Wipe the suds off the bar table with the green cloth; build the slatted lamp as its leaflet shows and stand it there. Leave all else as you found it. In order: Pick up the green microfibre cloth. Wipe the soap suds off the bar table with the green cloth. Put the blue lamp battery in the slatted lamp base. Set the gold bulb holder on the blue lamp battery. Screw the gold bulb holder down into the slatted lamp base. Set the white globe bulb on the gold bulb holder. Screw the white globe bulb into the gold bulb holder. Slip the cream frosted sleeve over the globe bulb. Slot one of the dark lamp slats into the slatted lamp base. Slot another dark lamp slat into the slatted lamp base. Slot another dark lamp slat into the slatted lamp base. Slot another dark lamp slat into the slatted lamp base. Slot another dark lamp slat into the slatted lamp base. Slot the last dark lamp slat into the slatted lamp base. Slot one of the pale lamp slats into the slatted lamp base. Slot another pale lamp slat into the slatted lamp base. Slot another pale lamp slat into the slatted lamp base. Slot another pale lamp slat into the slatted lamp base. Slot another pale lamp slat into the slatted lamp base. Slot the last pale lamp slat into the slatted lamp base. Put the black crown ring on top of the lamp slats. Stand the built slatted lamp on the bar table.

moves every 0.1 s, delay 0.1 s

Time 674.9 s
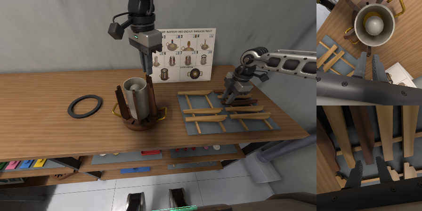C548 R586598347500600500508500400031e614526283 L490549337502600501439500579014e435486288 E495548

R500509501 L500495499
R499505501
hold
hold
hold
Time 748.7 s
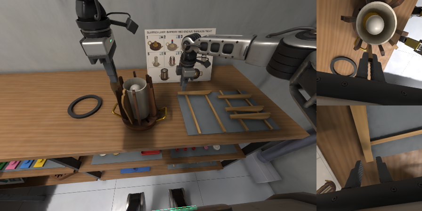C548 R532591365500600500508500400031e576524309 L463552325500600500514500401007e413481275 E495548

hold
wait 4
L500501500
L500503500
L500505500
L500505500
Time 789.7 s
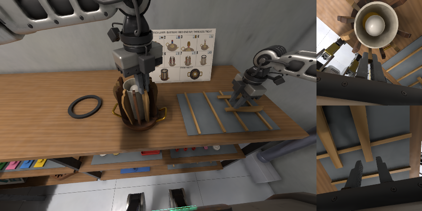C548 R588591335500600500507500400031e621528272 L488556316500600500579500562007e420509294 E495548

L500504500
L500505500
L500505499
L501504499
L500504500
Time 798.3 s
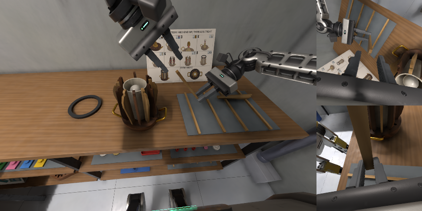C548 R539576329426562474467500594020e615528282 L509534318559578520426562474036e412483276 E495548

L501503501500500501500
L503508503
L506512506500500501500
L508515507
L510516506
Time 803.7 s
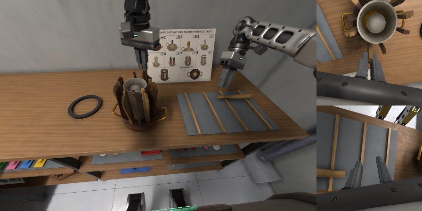C548 R571573344482587454416462461031e597524299 L485552342499600501407499538007e434493291 E495548

R509505506508483502500
R509504507508483501500
R508504507508484501500
R508504506508484502500
R508504506508484502500
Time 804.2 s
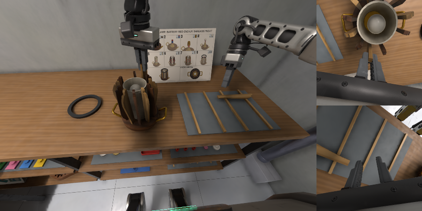C548 R576575348493593465437469429031e599522298 L485551342499600500407499538007e434493292 E495548

R508504507508484501500
R508504508508484501500
R508504507508484502500
R508504507508484502500
R507505507508484501500
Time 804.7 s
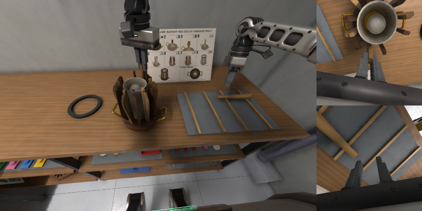C548 R580577352499597477460478411031e601522296 L485551342499600500407499538007e434493292 E495548

R507505507508484501500
R507504507507484502500
R507504507507484502500
R507504507508484502500
R507504507508484501500
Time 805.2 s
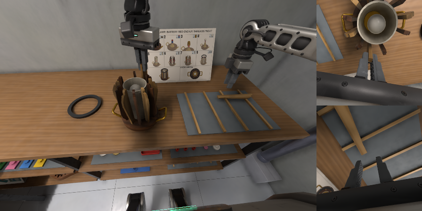C548 R584579356501600491489491401031e605523293 L485551342499600500407499538007e434493291 E495548

R507506507508485501500
R504516504505491501500
R501525501
R501524500
R501517500500500500500
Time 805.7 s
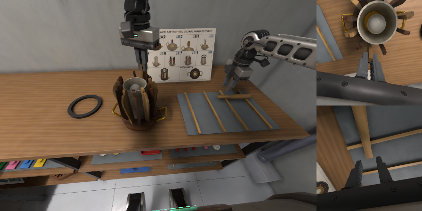C548 R586587358500600500507500400031e609526290 L485551342499600500407499538007e434493292 E495548

R500508499
hold
R500500500
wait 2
L498500500
L497501501
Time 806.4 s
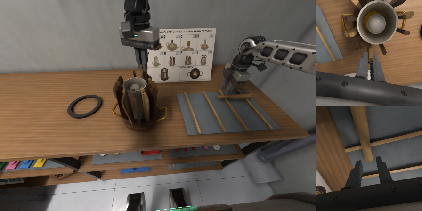C548 R586591358500600500507500400031e609528290 L485551342499600500407499538007e434493292 E495548

L496502501499500499500
L497502501
hold
hold
hold
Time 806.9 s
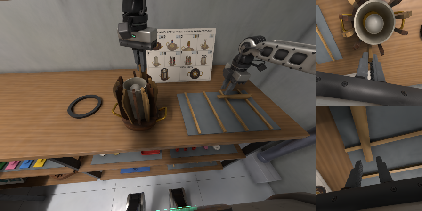C548 R586591358500600500507500400031e609528290 L484552343500600500407500538007e433493292 E495548

L499500499
hold
L500501499
L501503500
L500504500
L499504500
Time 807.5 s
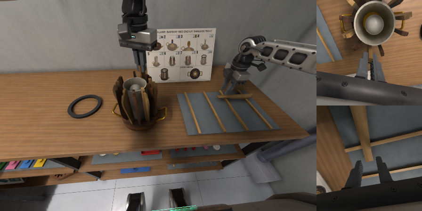C548 R586591358500600500507500400031e609528290 L484553342500600500407500538007e433494292 E495548

L499504500
L500505500
L500505500
L500504500
L501504500
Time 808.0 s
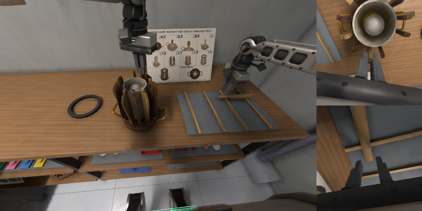C548 R586591358500600500507500400031e609528290 L483555342500600500407500538007e432494292 E495548

L501504500
L500504500
L500504500
L500504500
L500504500
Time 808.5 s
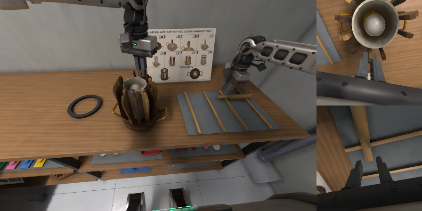C548 R586591358500600500507500400031e609528290 L484558342500600499407500538007e432495293 E495548

L499505500
L499505500
L500503500
hold
L500502500
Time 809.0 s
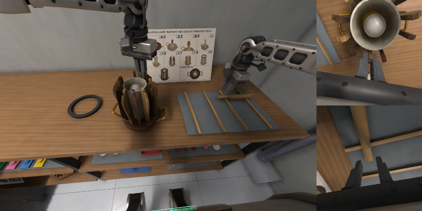C548 R586591358500600500507500400031e609528290 L483559342500600500407500538007e432496293 E495548

L500502500
hold
L500500500
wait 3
L500500500500500500514
L500500500500500500507
hold
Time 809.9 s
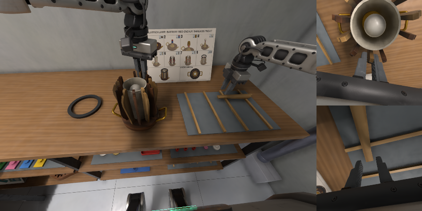C548 R586591358500600500507500400031e609528290 L483559342500600500407500538021e432496293 E495548

hold
hold
hold
R499504500 L500496500
R498508501 L500491500
R498513501500499500500 L500484500
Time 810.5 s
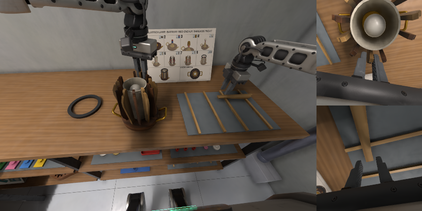C548 R586591358500600500507500400031e609528290 L483559342500600500407500538014e432496293 E495548

R498517501 L500479500
R499519501 L500476500
R500518500 L500477500
R500514500 L501485501
R500509500
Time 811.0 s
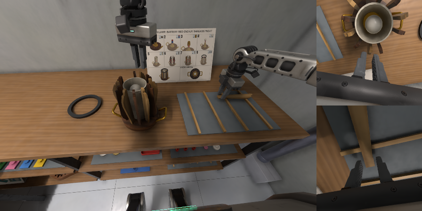C548 R585600358500600500508500400031e608531291 L483548342500600500407500538014e433492291 E495548

R500504501
hold
hold
R500500500499500500469
hold
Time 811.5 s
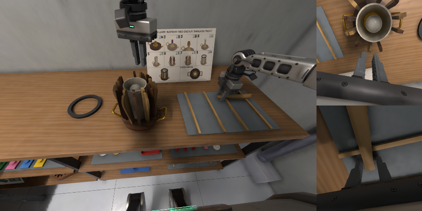C548 R585602358500600500508500400031e607532291 L484546342500600500407500538014e433492291 E495548

hold
hold
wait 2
R500490499 L500494500499497498522
R499480499 L502487499498494495500
R496476496498504499500 L505483493498490492500
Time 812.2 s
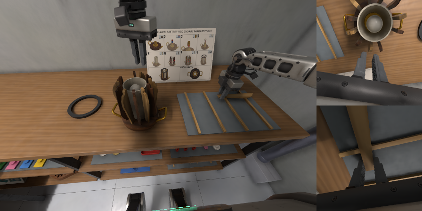C548 R585600358500600499508499400020e607532291 L484545342502600499406503535014e433492291 E495548

R491479493495510499500 L509484487497487489500
R487484491493514499500 L513486481497487488500
R486489489492516498500 L516489478498487488500
R486491487492517498500 L517491476498486487500
R485491487492517498500 L516492476498486487500
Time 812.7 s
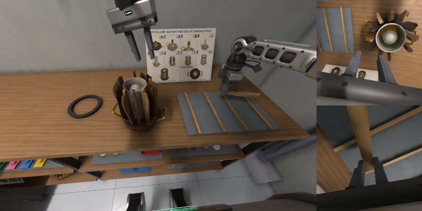C548 R580590354501599489485489402020e606528293 L490538333523597498404523512036e425489287 E495548

R485491488492516498500 L516492476499487487500e480492486
R485491489491516499500 L517492477500487488500
R485491488491517499500 L516491477501486488500
R484491488492517498500 L516492478501486487500
R483491488492517498500 L518495484502487487500
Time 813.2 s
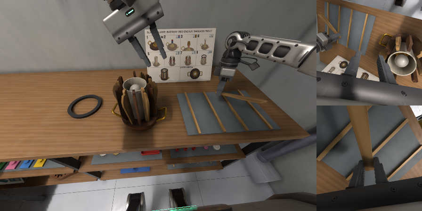C548 R571586347498596473455475414020e602527296 L499533321545589507412546487036e415485279 E495548

R484492488492517498500 L521499491502488488500
R484492488492517499500e496495503 L520502497502490491500
R483491487492517499500 L515503500502492493500
R483491488491517498500 L508502501
R484492489491517498500
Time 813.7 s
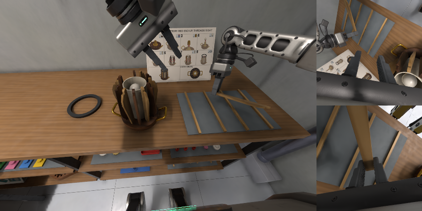C548 R562580340490592461430466438020e600524297 L509533317558579520425561474036e413481275 E495548

R487494490492517499500
R489495492492517499500
R491497494492517499500
R492498495491516498500
R493498496491517498500
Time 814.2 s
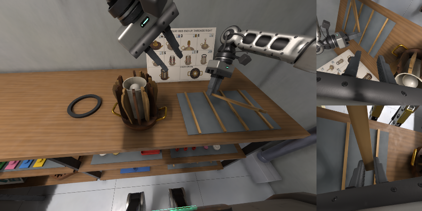C548 R555577335478584451412461472020e599525298 L509533318558579520425561474036e413481275 E495548

R493498496492517498500
R493498496492517499500
R493499496492517499500
R493499496492517498500
R492499496492516498500
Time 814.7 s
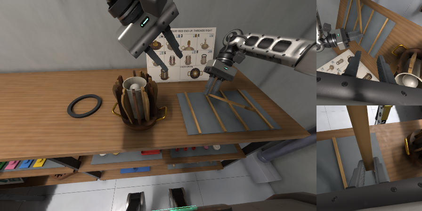C548 R551576333464578448408463508020e601526296 L509533318558579520425561474036e413481275 E495548

R492499496492516499500
R493499496492517499500
R493498497492517498500
R493498497491517498500
R493499497491517499500
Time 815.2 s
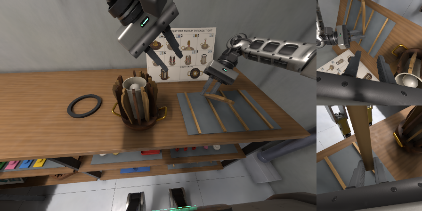C548 R547575331450571450415470542020e605528294 L509533318558579520425561474036e413481275 E495548

R493499497492517499500
R493499498492517498500e508497492
R493499498492517498500
R493499498492517499500
R493499498492517499500
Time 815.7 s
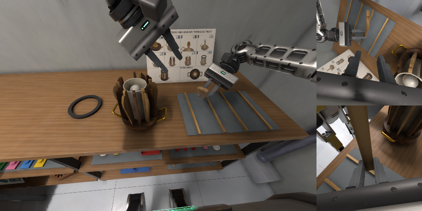C548 R544576330439566457430480569020e608528290 L509534318558579520425561474036e413481275 E495548

R494499498492517498500
R494499498492516498500
R494499498492516499500
R494499499492516499500
R495499499494514499500
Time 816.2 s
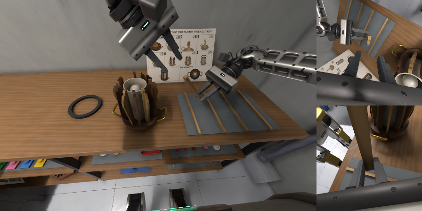C548 R540576329429562468455494589020e613529285 L509534318558579520425561474036e413481275 E495548

R496498499496510499500
hold
R500500500499501500500
hold
hold
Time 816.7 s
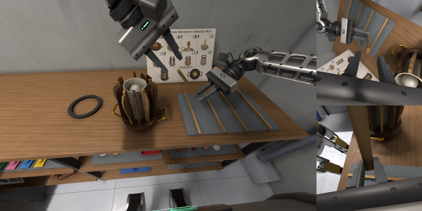C548 R539575328426562474467500594020e616528282 L509534318558579520425561474036e413481275 E495548

L502503501
L505506503
L509510505500499500500
L512513506
L512515506
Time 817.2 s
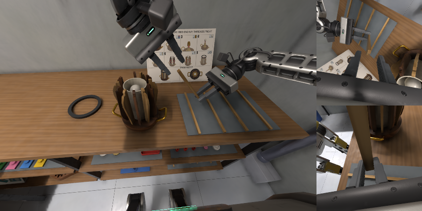C548 R539575328426562474466500594020e616528282 L512537319558579520425561473036e415481277 E495548

L511514505
L509512504
L506509502501500500500
L503504501
hold
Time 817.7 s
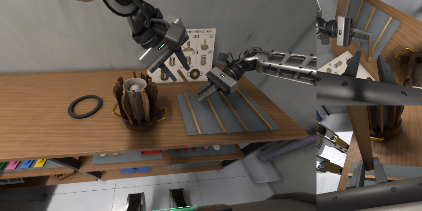C548 R539575328426562474466500594020e616528282 L517543321558579521425561474036e421482281 E495548

hold
hold
L500500500500500500464
hold
hold
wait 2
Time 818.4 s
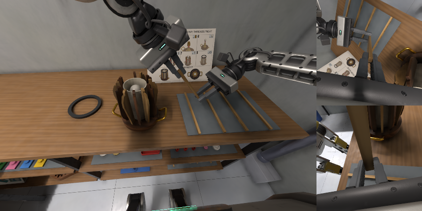C548 R539575328426562474466500594020e616528282 L517543321558579521425561474007e421482281 E495548

hold
hold
hold
R500500500500500500514
R500500500500500500511
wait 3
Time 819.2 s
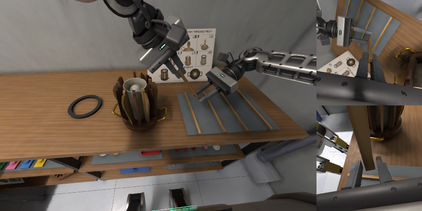C548 R539575328426562474466500594031e616528282 L517543321557579521425561474007e421482281 E495548

hold
R506496501
R512490503 L499500501499500501500
R517485506 L498499504497498506500
R518484506 L497497507494495512500
R512489503503498500500 L497495508493494515500
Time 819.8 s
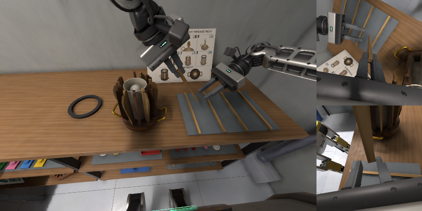C548 R544571330426562474466499594031e617528280 L516543322552583520422556470007e423482281 E495548

R504495499507496500500 L497496508493495516500
R499496496511494500500 L496496508493495516500
R499495494513493500500 L496495508492495516500
R499494494515492500500 L496495508492494516500
R499495494515492500500 L496496509493494515500
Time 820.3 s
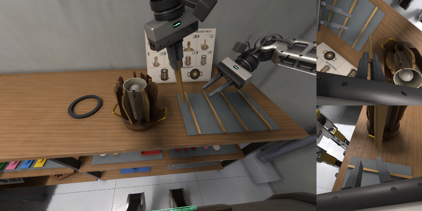C548 R546567328428567479456480588031e619526276 L514540327520598508414522454007e443480283 E495548

R499495494515492501500 L496496509493495515500
R499494494515491501500 L496496509493495515500
R499494494515492500500 L495498513496496509500
R498494494514492500500 L493500519499498503500
R498494494514492500500 L487502525500498500500
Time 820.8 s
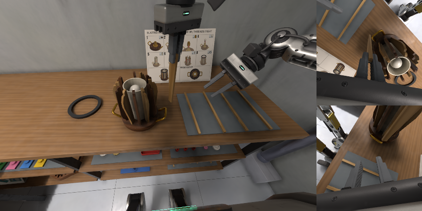C548 R546564325430570487445459573031e621526272 L511539333500600500415500447007e456484285 E495548

R499495495515491500500 L484504529
R500495495515491500500 L481505529500499500500
R499495494515492501500 L478504527500498501500
R498494494515492501500 L475503525
R499494495515492500500 L473503522501499500500
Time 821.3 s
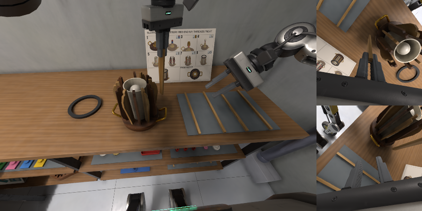C548 R545561322431572497435440546031e625526265 L500541349500600499417500444007e457493291 E495548

R499493495515492500500 L471503520501498500500
R499493495514492500500 L469503517500498500500
R498494495514492501500 L467502513500498500500
R499495495514492501500 L466503510
R499495495512493500500 L465503505500499500500
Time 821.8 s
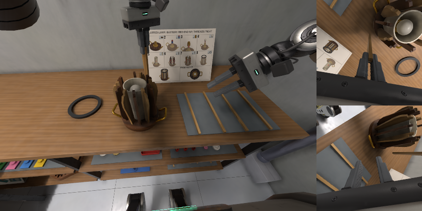C548 R544558319430572506431431521031e626527261 L484542356500600500419500442007e451496294 E495548

R499496497509495500500 L465503500500498500500
L466502495e469489492
L466502491500498500500
L469502486500498500500
R500499500500500500500 L475504482
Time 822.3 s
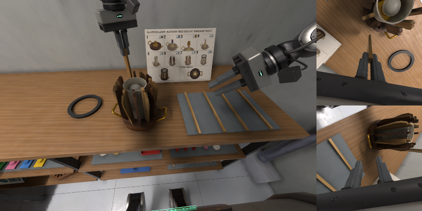C548 R544556318430571509430429509031e627527258 L466543354500600500421500439007e435491291 E495548

R500500499 L494507477
L512509475
L518511477
L514512481
L509512487
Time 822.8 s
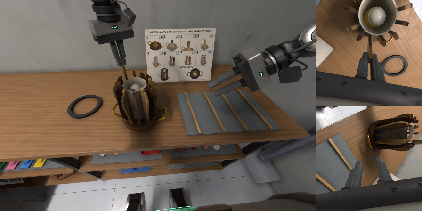C548 R544556318430571509430429509031e627527258 L466548342500600500421500439007e424486285 E495548

L505510493
hold
L501502499
hold
hold
L500500501500499500500
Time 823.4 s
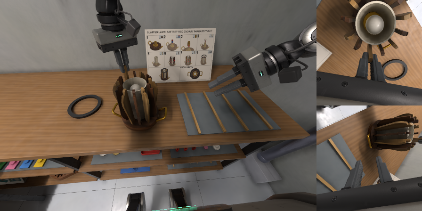C548 R544556318430571509430429509031e627527258 L469551340500600500421500439007e424485284 E495548

L499501501
L499502500501500500500
L499502500
hold
hold
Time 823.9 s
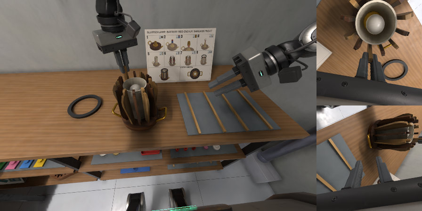C548 R544556318430571509430429509031e627527258 L468552340500600501421501438007e423485284 E495548

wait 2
L499501499
L499503499
L499505500
L500505500e502499500
L500504500
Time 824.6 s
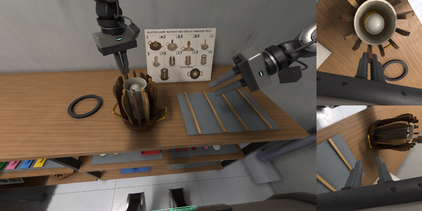C548 R544556318430571509430429509031e627527258 L468554340501600501421501438007e423486284 E495548

L500504500
L500504500
L500505500
L500505499
L500504500
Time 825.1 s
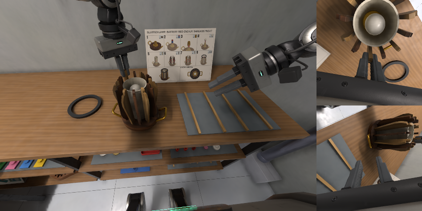C548 R544556318430571509430429509031e627527258 L468556340500600501421501438007e423486284 E495548

L500504500
L500505500
L500505500e497505503
L500505500
L499505500e496506503
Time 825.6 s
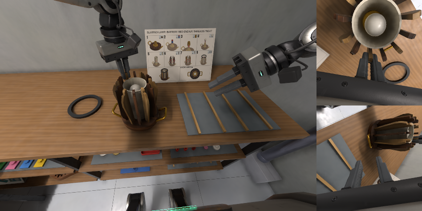C548 R544556318430571509430429509031e627527258 L468559340500600501421501438007e422488285 E495548

L499505500
L500505500
L500500500
hold
hold
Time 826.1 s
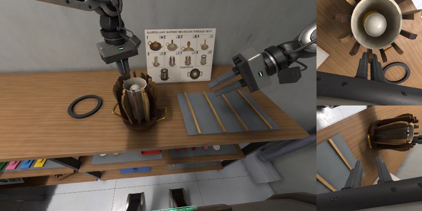C548 R544557318430571509430429509031e627527258 L468559340501600501421501438007e422489286 E495548

hold
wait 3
L500500500500500500515
L500500500500500500507
hold
hold
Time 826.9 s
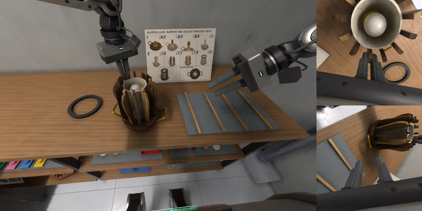C548 R544556318430571509430429509031e627527258 L468559340501600501421501438007e422489286 E495548

hold
hold
hold
hold
L500496500
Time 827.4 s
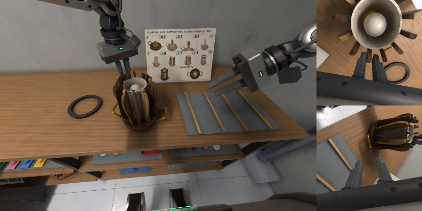C548 R544556318430571509430429509031e627527258 L468559340501600501421501438014e422489286 E495548

L500490500
L500483500
L500479499
L500476500
L500476501
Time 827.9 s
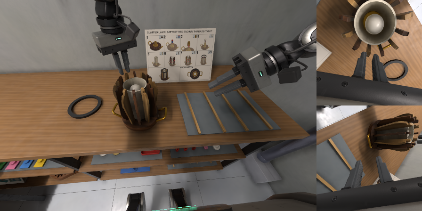C548 R544556318430571509430429509031e627527258 L468552339501600501421501438014e422487284 E495548

L501486500
L500496500
hold
hold
L491500501500503501503
L480501503500506501509
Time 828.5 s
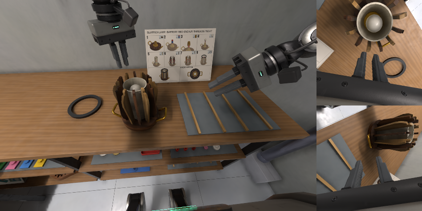C548 R544557318430571509430429509031e627527258 L468546340501600501421501439017e422485283 E495548

L467502504500509500500
L458503505499512500506
L454502506499514500500
L454502507500514500503
L455508505500513501500e479508492
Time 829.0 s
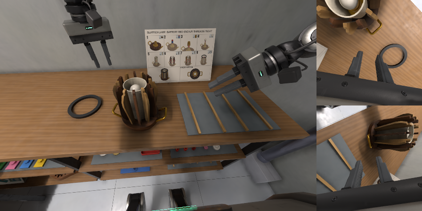C548 R544556318430571509430429509031e627527258 L445547343500600500409501459032e409490280 E495548

L457515503500512501500
L458519502500512500500
L457521503500511500504e476522494
L456522503500511500500
L457522502500512501500
